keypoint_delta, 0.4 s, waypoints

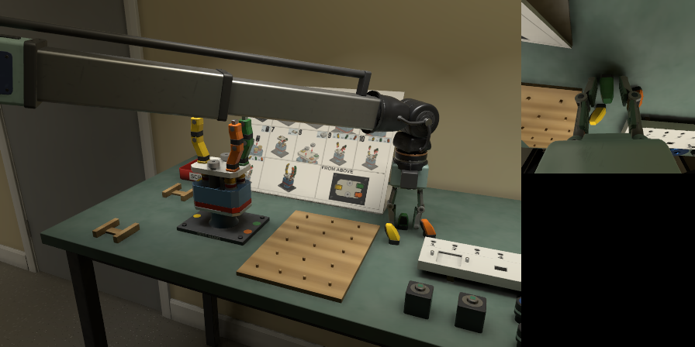R 303 435 866, 0 100 0, 96 0 -29, 37. Base. Camera 456, -1 35 94, 100 2 0

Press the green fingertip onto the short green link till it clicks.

R499504500535500490465500512 B500500500
